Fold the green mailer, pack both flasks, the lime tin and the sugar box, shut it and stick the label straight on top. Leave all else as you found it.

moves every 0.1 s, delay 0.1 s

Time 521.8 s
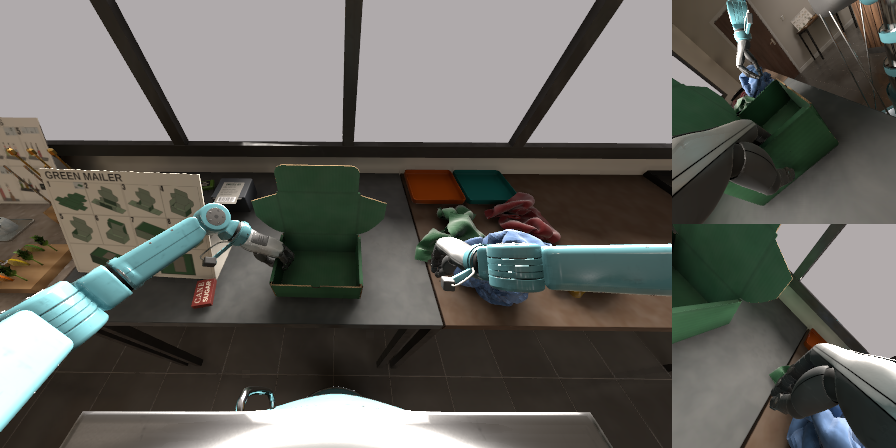C548 R560626319500600500498500600000t515540625i521551625m504550625e622546268 L454645331509600500400509497004t515454622i521436625m504435625e395586272 E500549

Rt504529486i498480491m501491495
Rt504529484i497479489m501491495
R500501500 Lt502482491i499512496m500508497
R500506503504504499500t505527485 Lt501494497i499504499m500503499
R500510505508509498500 Lt500501500i500499500m500499500
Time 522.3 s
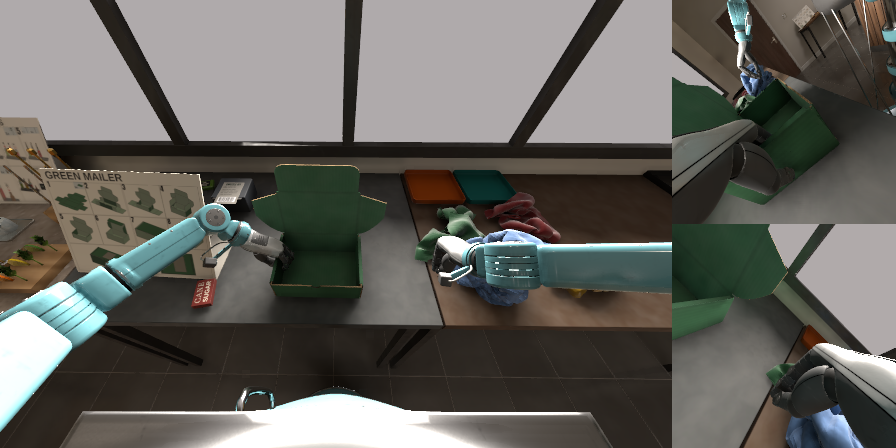C548 R561627320500600500500500600000t514545623i521550625m506548624e622546268 L455645331509600500400509496004t515454622i521436625m504435625e395586272 E500549

R500513506510511498500 L504497500500503501500t500501500i500499500m500499500
R501513506511511498500 L507493499500505503500t500501500i500498500m500498500
R501513506511512498500 L506489499500504503500t500502500i500498500m500498500
R501513507510512498500 L503487499t500508500i500494500m500494500
R500513507510511498500 L501486500500500501500t500522501i500488500m500489500
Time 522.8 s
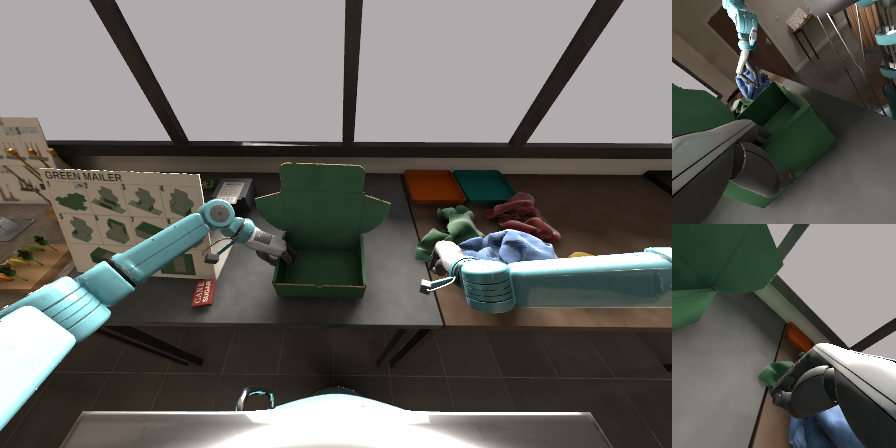C548 R562633323505598517519483597000t514545623i521550625m506548624e617555273 L456642331506600500400506501010t515457623i521433625m504432625e396585274 E500549

R500513506510511498500 L500486500500500501500t500526502i500484500m500485500
R500513506509509498500 L500486501500500501500t500522501i500487500m500488500
R500514507507507498500 L499487502500500501500i500494500m500494500
R502515509 L499487501500500502500i500501500m501500500
R503515511 L499486501i500503500m500503500
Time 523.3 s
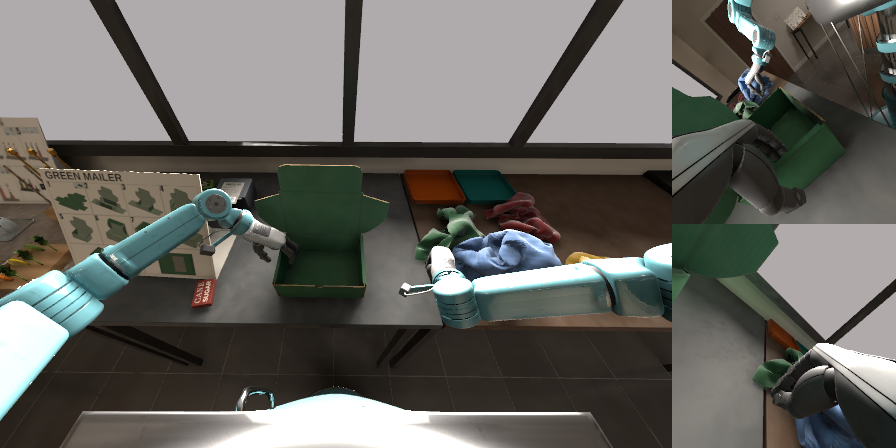C548 R562640327512594531534467588000t514545623i521550625m506548624e609565278 L456635332504600500400504501053t515484624i521416625m504417625e394582275 E500549

R504515510 L500486500500500502500i500503500
R503515509 L500486499
R502510505 L500487499500500501500
Re497499502 L499488500499500501500t501501501
R500500500 L499492500
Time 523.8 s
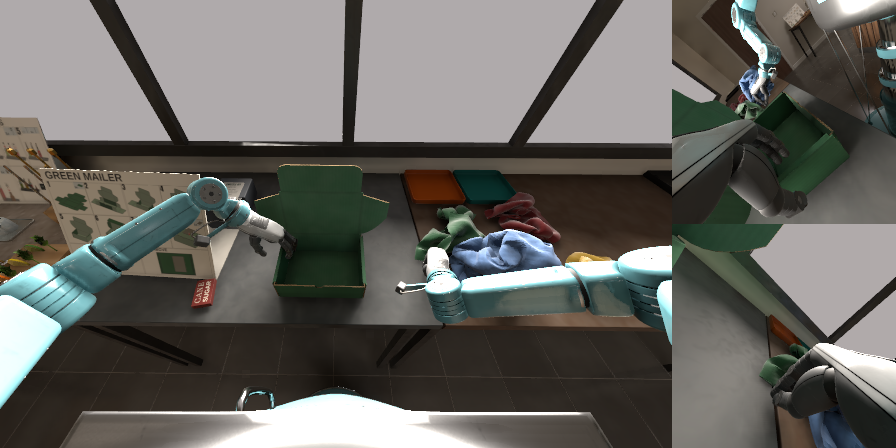C548 R564647332513594531535466587000t514545623i521550625m506548624e606569279 L456627331501600501400501501052t515486624i521420625m504419625e393579276 E500549

L500497500500500501500
hold
hold
R502500506 L499500500
R505500513 L497500500
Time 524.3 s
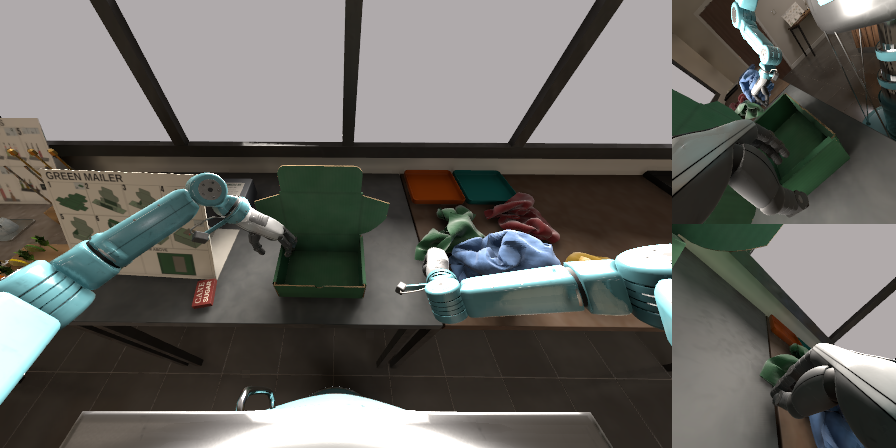C548 R564648332513594531535466587000t514545623i521550625m506548624e606568280 L456626332499600500400499501053t515487625i521420625m504419625e392578276 E500549

R506501517 L496500500
R506501518 L496501499
R506500518 L496501499
R507500518m499490495 L496500499
R507500518e496496505 L497500499
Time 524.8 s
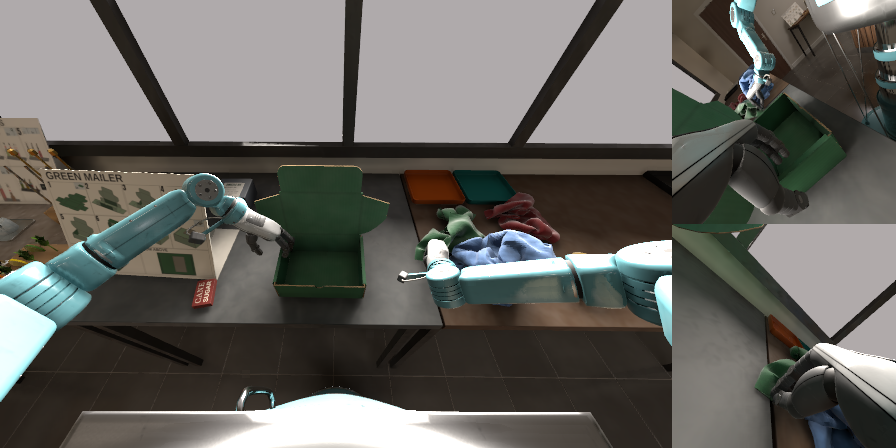C548 R567648341513594531535466587000t514545623i521550625m506548624e605568281 L454626331499600500400499501053t515487625i521420625m504419625e391578275 E500549

R506500518 L497500500
R507500518 L496501500
R508500517 L496501500
R507500517 L497500500
R507500517 L497500500
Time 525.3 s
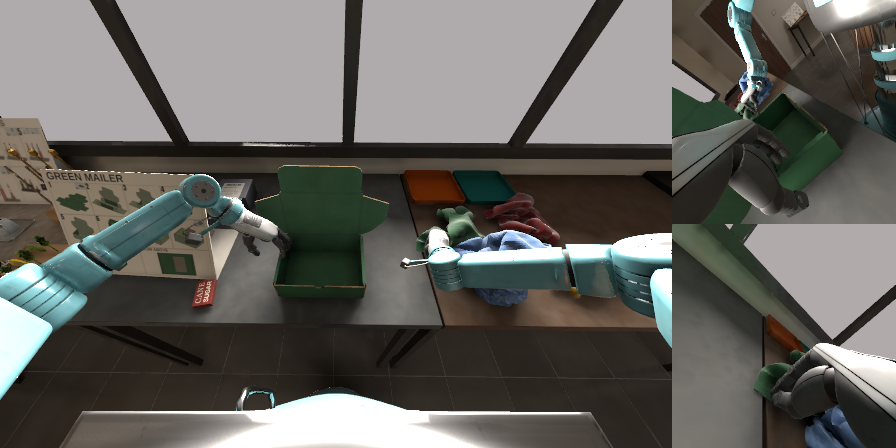C548 R570649350513594531535466587000t516544623i521550625m507547624e604567283 L452627331500600500400500501053t515487625i521420625m504419625e391578275 E500549

R508499517 L496500500
R509499517 L496500500
R508499517e495497506 L497500499
R507499517 L497500499
R504499511
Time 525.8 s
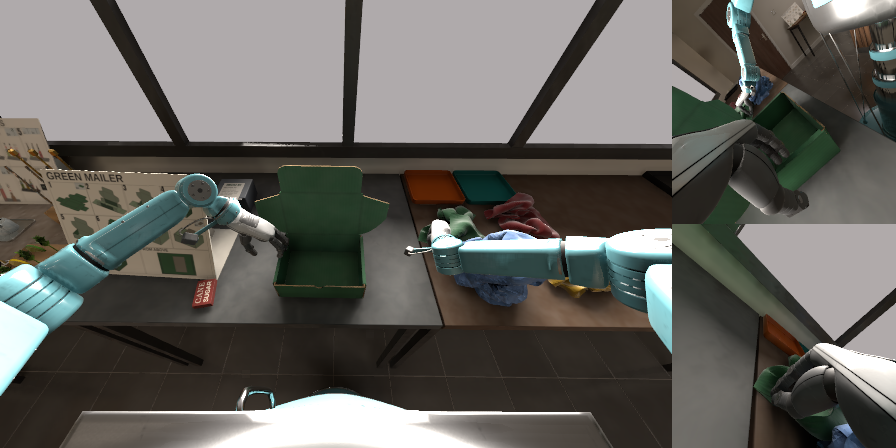C548 R574648360513594531535466587000t516544623i521550625m507547624e601565285 L450626331499600500400499501053t515487625i521420625m504419625e389577274 E500549

hold
hold
hold
hold
R496498489t503527486 L502501500
R491494478t502516492i498488494m497498497 L503501500
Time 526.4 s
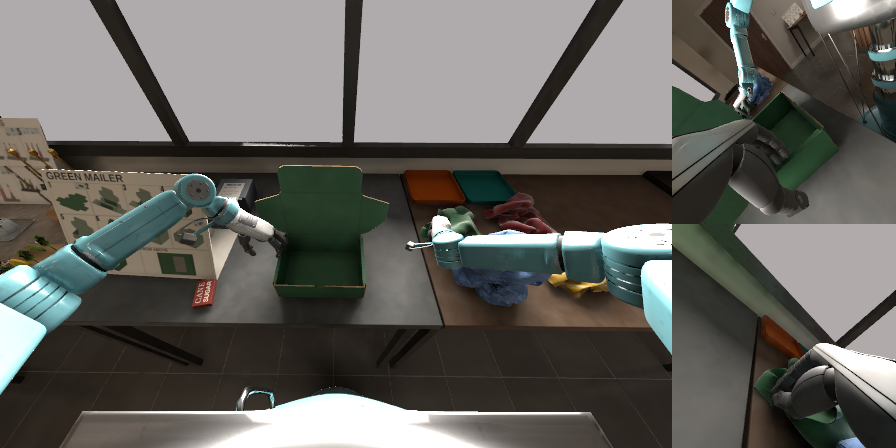C548 R575648362513594531535466587000t516544623i521550625m507547624e601565285 L450626331499600500400499501053t515487625i521420625m504419625e389577274 E500549

R490487476t500495500i500506500m498510501 L503501499
R492480480t500480502i501518500m499518501e511489495 L502502499
R493476484t500479502i501517500m499522503 L502503500
R493476485t500484501i501515500m499514500 L501503501
R493477484499498500500m499508500 L501503501
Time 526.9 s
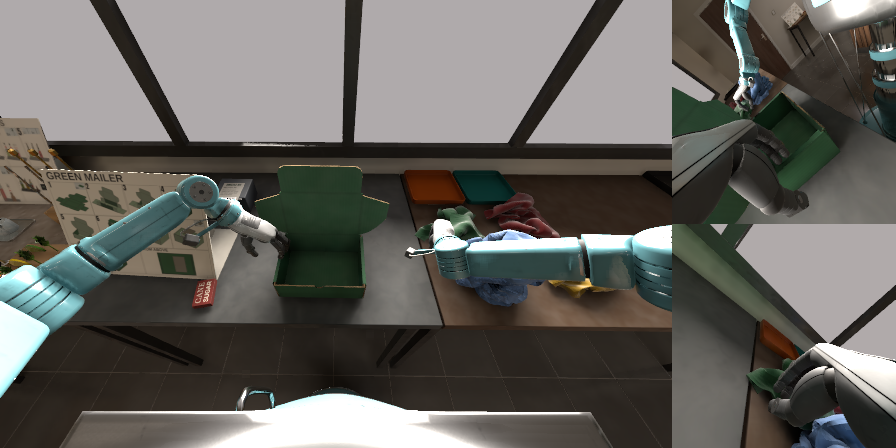C548 R571639351513594532535466587024t515527625i521566625m505566626e608560281 L451627331500600500400500501053t515487625i521420625m504419625e390578274 E500549

R492480483497496501500 L500504500
R492485480495493501500i500501500m500501500e512485492 L500504500
R492490477493490501500 L499504500
R492491475492488502500 L499505500
R493490474491488502500 L499505499
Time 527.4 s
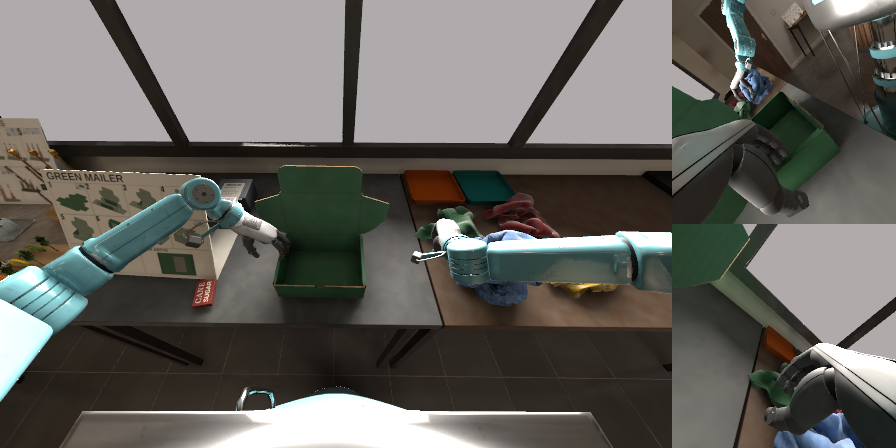C548 R566630340508596526524473593032t515523624i521570625m504570625e615554276 L452629331500600500400500501053t515487625i521420625m504419625e391579274 E500549

R492489475491488501500 L499506499
R491488475492489502500 L498508499
R490489475492489502500 L498508500m501500501
R490491477492489502500e509488489 L497508500m501499502
R493495486495493501500 Le500499501
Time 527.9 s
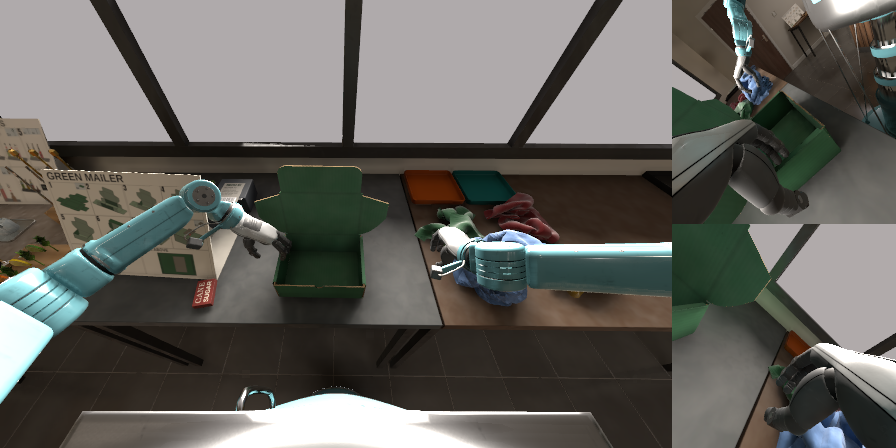C548 R562625326501599512504488599032t515523624i521570625m504570625e621548269 L452629331501600501400501501052t515487625i521419625m504421624e391579274 E500549

L497508499
hold
Lm500498503
R500500501 Li500501501
hold
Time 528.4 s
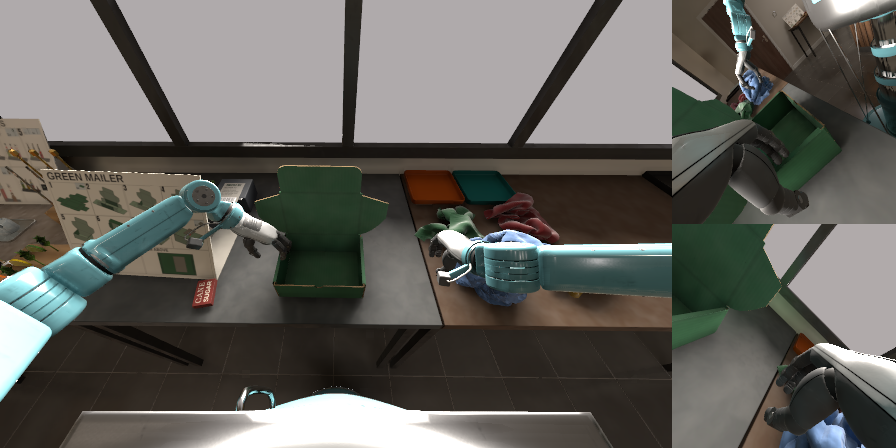C548 R560624323500600509500491600032t515523624i521570625m504570625e622547268 L452629331502600501400502501052t515487625i521419625m505421624e390579274 E500549

Lm499497503
R500500502
hold
Li500501499
Lm500496502
hold
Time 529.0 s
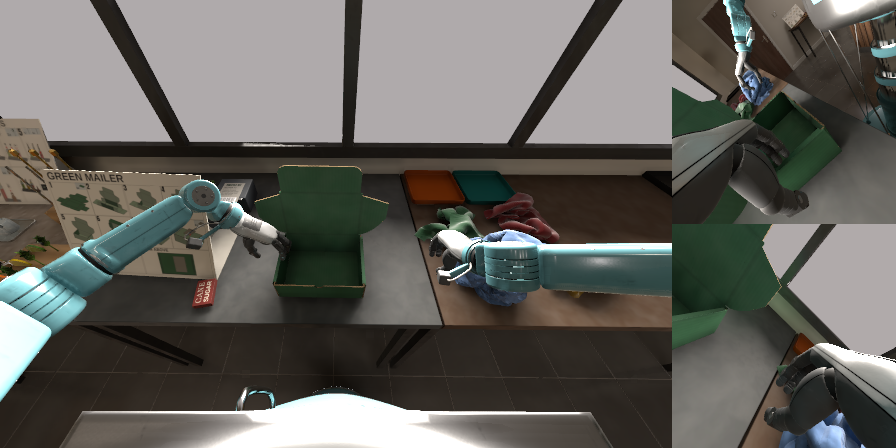C548 R561624323500600509500491600032t515523624i521570625m504570625e622547268 L452629331502600501400502501052t515487625i521420625m504421625e390579274 E500549

Li500501500
L498508500m500498502
L500503501m500502499
L500502500
Li500499500m500503498
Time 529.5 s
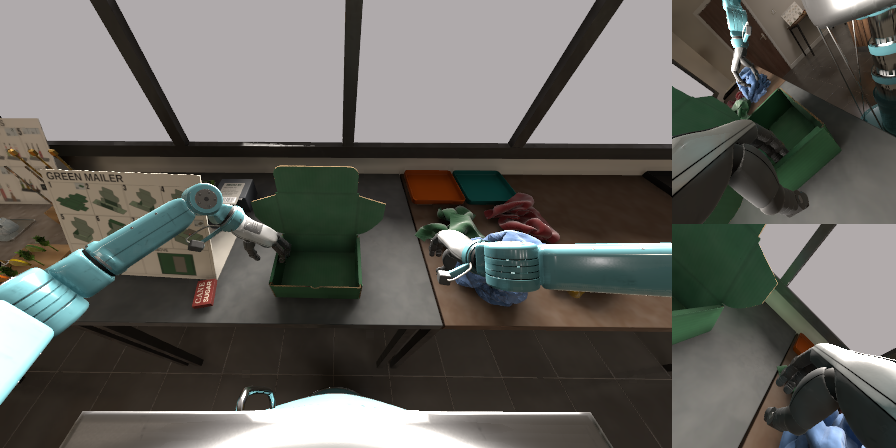C548 R561624323500600509500491600032t515523624i521570625m504570625e622547268 L451632331500600500400500501053t515487625i521420625m504418627e391579274 E500549

L500501500
R500500500
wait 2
L502487499t500505500i500494500m500494500
L501476498t500508500i500492500m500491500
L493480496500499500500
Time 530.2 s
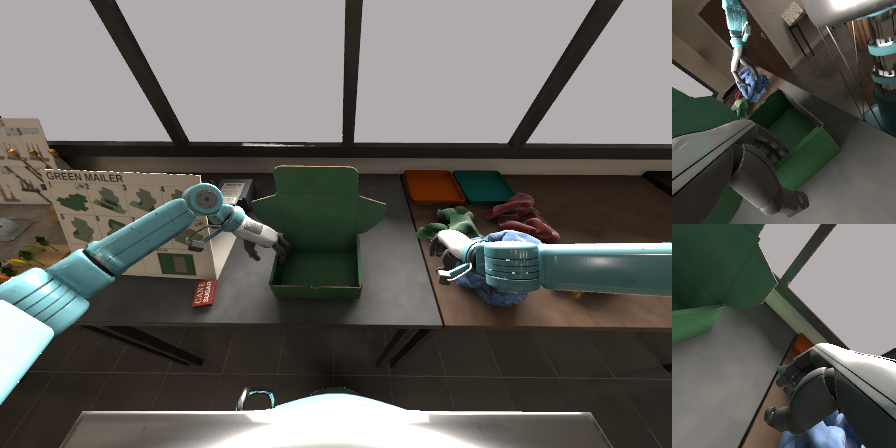C548 R561624323500600509500491600032t515523624i521570625m504570625e622547268 L452631331500600500400500501054t515488625i521419625m504419625e391579274 E500549

L482492492500498500500m500496500
L475501490500497499500
L473505489500496499500
L472505489500496500500
L471505490499497500500
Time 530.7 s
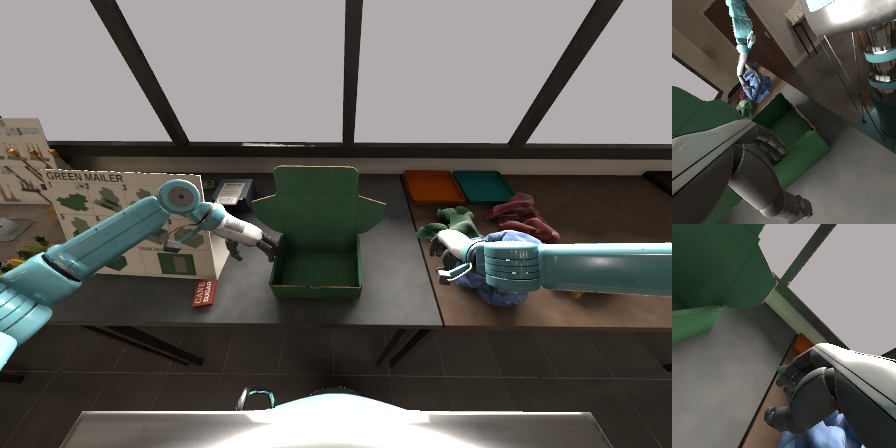C548 R561624323500600509500491600032t515523624i521570625m504570625e622547268 L441627326500600501400500496068t515495625i521412625m504411625e381575266 E500549

L471505490499497500500
L472505490500497500500
L473507490500497500500
L473510489500497500500
L473512488500497501500
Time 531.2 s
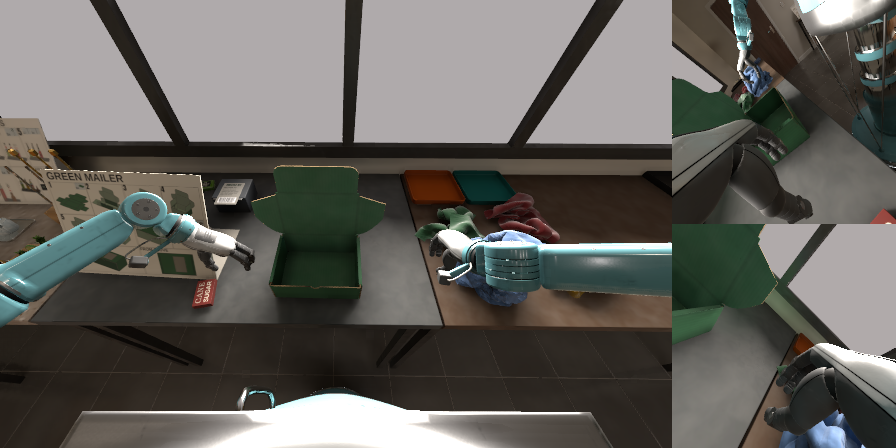C548 R561624323500600509500491600032t515523624i521570625m504570625e622547268 L428629321500600500400500491068t515495625i521412625m504411625e375572258 E500549

L473513489500497500500
L474513488500497500500
L475513487500496500500
L475512486
L476510487499497500500
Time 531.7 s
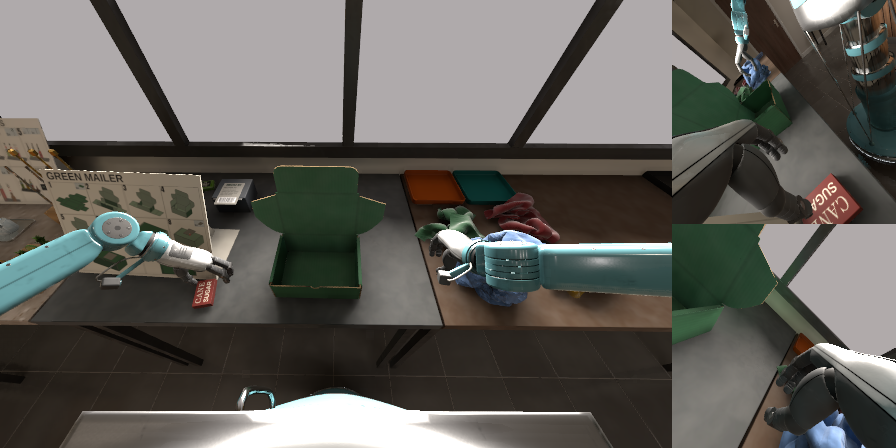C548 R561624323500600509500491600032t515523624i521570625m504570625e622547268 L412636314500600500401500484068t515495625i521412625m504411625e369568247 E500549

L485506492e495492494
hold
hold
L500500500
L500501500
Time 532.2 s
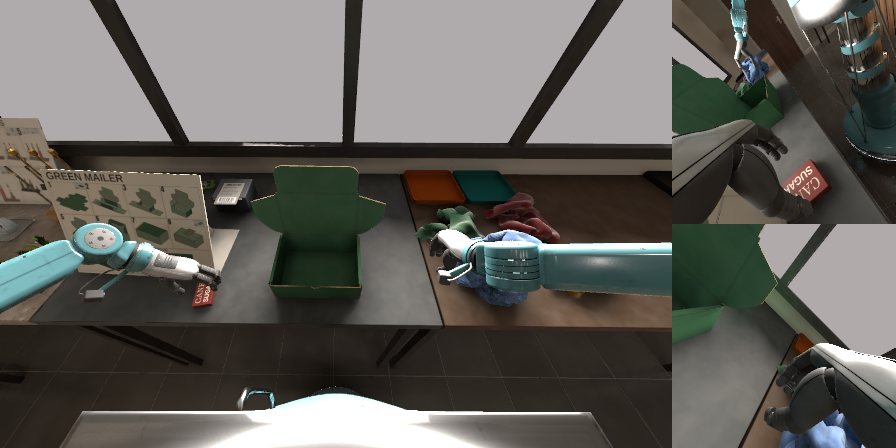C548 R561624323500600509500491600032t515523624i521570625m504570625e622547268 L407638311500600500402500482068t515495625i521412625m504411625e368566246 E500549

L500507500
L500514500
L500517499
L500517499501499500500
L500516499
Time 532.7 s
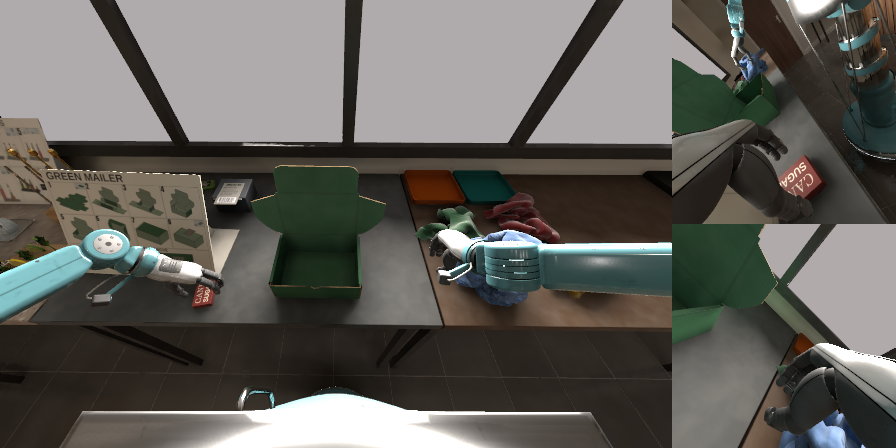C548 R561624323500600509500491600032t515523624i521570625m504570625e622547268 L407644311500600500402500482068t515495625i521412625m504411625e369569246 E500549

L501515500
L501510501
hold
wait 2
Lt500497500i500505500m500505500
hold
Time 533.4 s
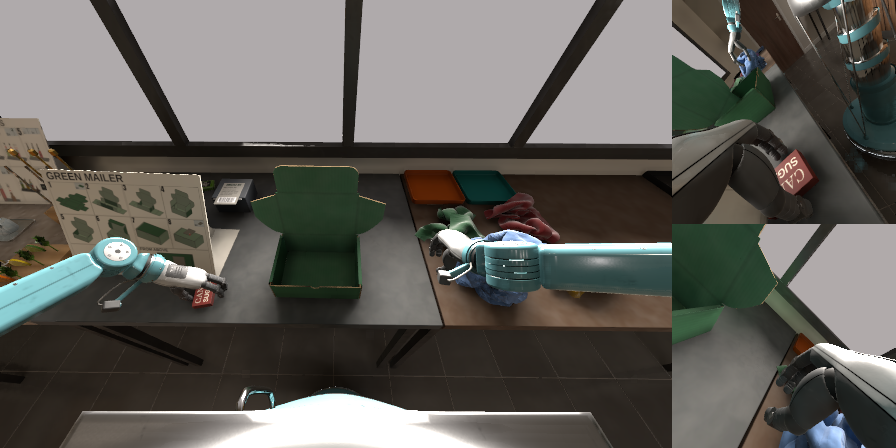C548 R561624323500600509500491600032t515523624i521570625m504570625e622547268 L407649311500600500402500482068t515495625i521412625m504412625e371572247 E500549

Lt500497500i500505500m500505500
Lt500497500i500505500m500505500
Lt500497500i500505500m500505500
Lt500497500i500505500m500505500
Lt500497500i500505500m500505500
